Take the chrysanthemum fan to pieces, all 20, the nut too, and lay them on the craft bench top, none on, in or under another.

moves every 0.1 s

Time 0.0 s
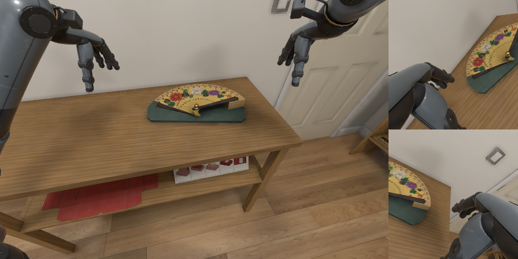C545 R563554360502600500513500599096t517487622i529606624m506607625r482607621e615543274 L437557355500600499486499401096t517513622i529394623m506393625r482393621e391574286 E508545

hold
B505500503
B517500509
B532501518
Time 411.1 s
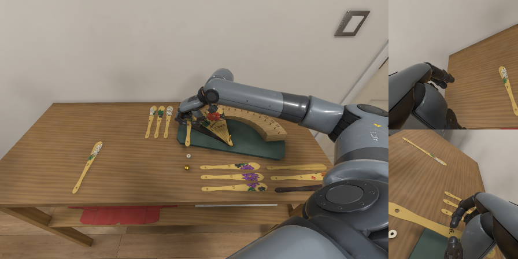C546 R491619369501600500404501527006t517530607i525560609m506545566r487542559e590568317 L378569300501600499542499409096t517513622i529394623m506393625r482393621e380580211 E475546

R462500485
R462500486500499500500
R462501486e475509511
R464503487499499501500
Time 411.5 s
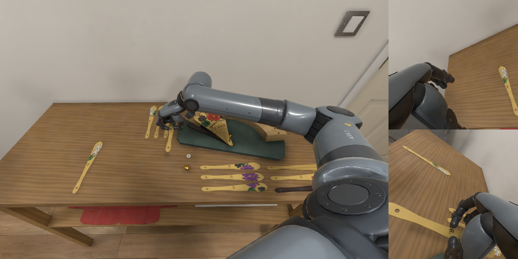C546 R474619363501600500403501526006t517530607i525560609m506545566r487542559e580574322 L378569300501600499542499409096t517513622i529394623m506393625r482393621e380580211 E475546

R465505487
R466507487
R466506488
R466508487
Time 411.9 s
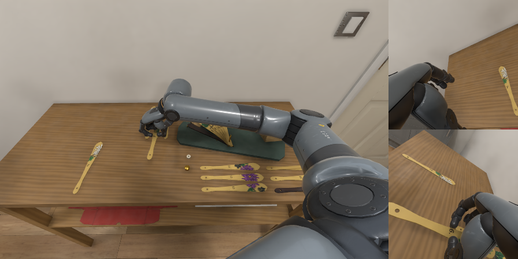C546 R459622357501600499403501525006t517530607i525560609m506545566r487542559e568579326 L378570300501600499542499409096t517513622i529394623m506393625r482393621e380580211 E475546

R466509487
R466509488500499500500
R466509488
R467509488
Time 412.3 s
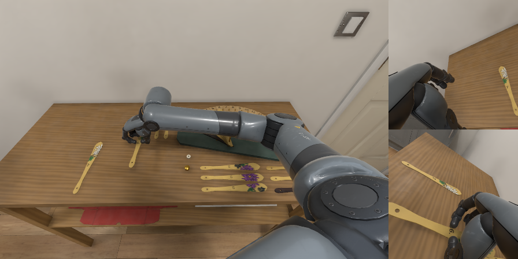C546 R444626351501600498403502524006t517530607i525560609m506545566r487542559e555583327 L378570300501600499542499409096t517513622i529394623m506393625r482393621e380580211 E475546

R467509487
R468509487
R468508488500499501500
R468509488
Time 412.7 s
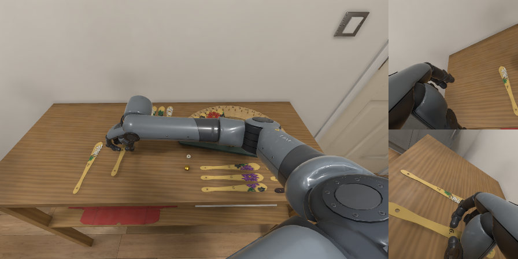C546 R430630346501600498403502523006t517530607i525560609m506545566r487542559e542586326 L378570300501600499542499409096t517513622i529394623m506393625r482393621e380580211 E475546

R468509489e470500496
R469509488
R470507489
R473509490
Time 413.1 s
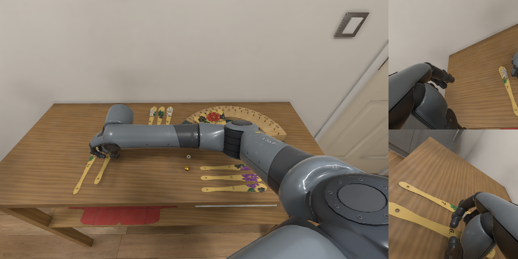C546 R416635341501600498403502523006t517530607i525560609m506545566r487542559e529586323 L378570300501600500542499409096t517513622i529394623m506393625r482393621e380581210 E475546

R478509491500499500500
R484509494
R489509496
R494509498
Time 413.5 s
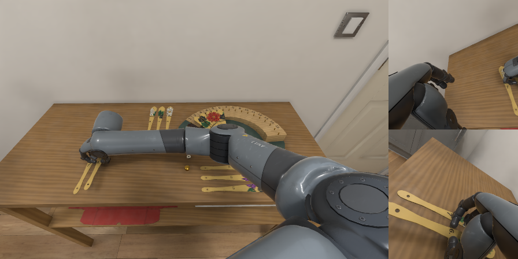C546 R408639338501600498402502522006t517530607i525560609m506545566r487542559e521586320 L378570300501600499542499409096t517513622i529394623m506393625r482393621e380581210 E475546

R498508499
R500507500
R500505500
R500503500
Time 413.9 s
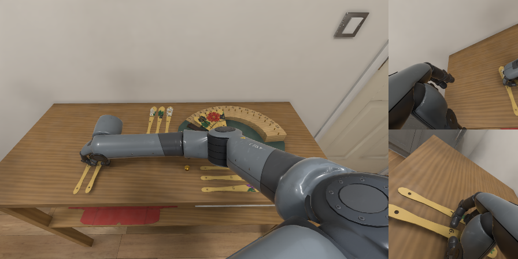C546 R408642338501600498402502522006t517530607i525560609m506545566r487542559e520588319 L378570300501600500542499409096t517513622i529394623m506393625r482393621e380581210 E475546

R500502500
R500501499
hold
hold
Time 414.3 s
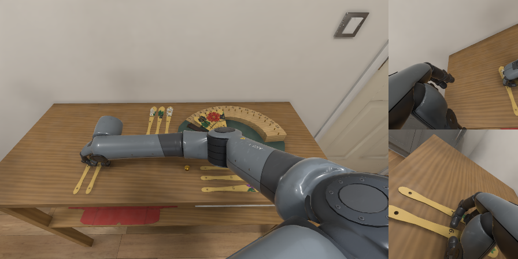C546 R408642337501600498402502522006t517530607i525560609m506545566r487542559e520588319 L378570300501600500542499409096t517513622i529394623m506393625r482393621e380581210 E475546

hold
R500500500t501502499i500498499
Rt499500500i500499500
Rt500499500i500501500
Rt500498500i500502500
Rt500497500i500504500
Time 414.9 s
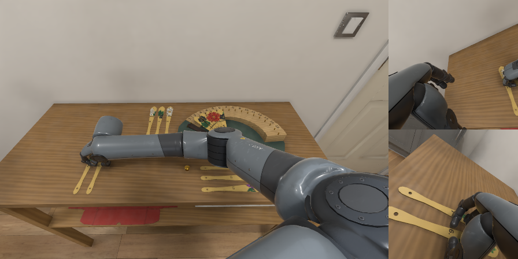C546 R408643337501600498402502522007t517529607i525560609m506545566r487542559e520588319 L378570300501600500542499409096t517513622i529394623m506393625r482393621e380581210 E475546

Rt500498500i500505500m500499504r500499504
Rm500500505r500499505
Rt501500500m500500506r500499505
R501500500m500500504r500500504
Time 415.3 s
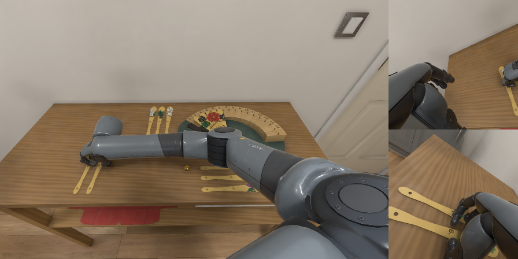C546 R408643337501600498402502522011t517527607i526565609m506544571r487541563e520588319 L378570300501600500542499409096t517513622i529394623m506393625r482393621e380581210 E475546

Rm500499503r500500503
hold
Rm500500501
hold
R500499500
R500497500
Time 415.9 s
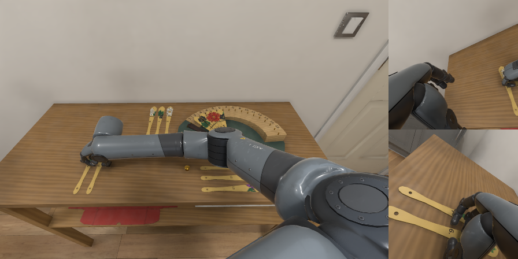C546 R408643337501600498402502522011t517527607i526565609m506544575r487541566e520588319 L378570300501600500542499409096t517513622i529394623m506393625r482393621e380581210 E475546

R500494500
R501490500
R505487502
R511486505
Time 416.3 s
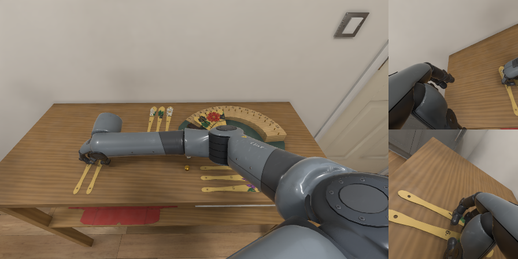C546 R409639338501600498403501522011t517527607i526565609m506544575r487541566e521587320 L378570300501600500542499409096t517513622i529394623m506393625r482393621e380581210 E475546

R520486508500500501500
R530487511
R537488513e536497511
R539488515500499501500
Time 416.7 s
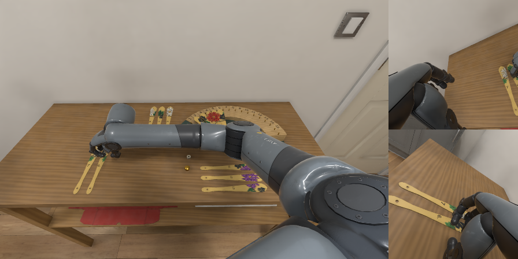C546 R420633342500600499403500522011t517527607i526565609m506544575r487541566e534586324 L378570300501600500542499409096t517513622i529394623m506393625r482393621e380581210 E475546

R540489516
R542488516500499500500
R542488515500499500500
R541488515500499501500
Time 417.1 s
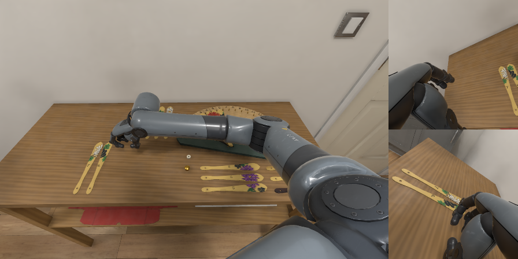C546 R438627349498600499402499521011t517527607i526565609m506544575r487541566e551584327 L378570300501600500542499409096t517513622i529394623m506393625r482393621e380581210 E475546

R541489516
R541490516499499500500
R542491516500499500500e535486497
R542493516500499501500
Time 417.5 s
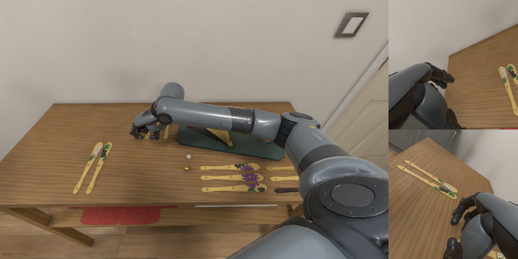C546 R456623356497600500402497520011t517527607i526565609m506544575r487541566e567580326 L378570300501600500542499409096t517513622i529394623m506393625r482393621e380581210 E475546

R542496516
R543498516500499501500
R543499516
R543500515
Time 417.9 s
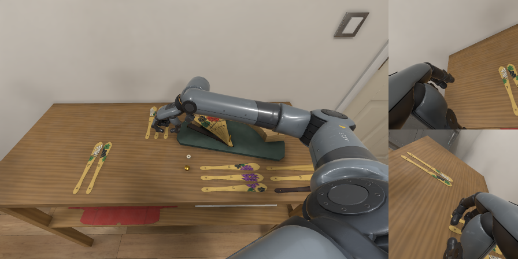C546 R475622364495600500402495519011t517527607i526565609m506544575r487541566e581575321 L378570300501600500542499409096t517513622i529394623m506393625r482393621e380581211 E475546

R542500516500499500500
R541501516500499501500
R541501516
R542500516
